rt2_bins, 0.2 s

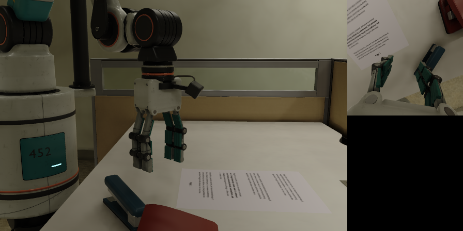R 547 80 94, 0 0 -100, 6 -100 0, 72. Camera 1082 -346 306, -74 65 -18, 66 75 0

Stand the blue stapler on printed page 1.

0 131 91 127 130 128 101 101
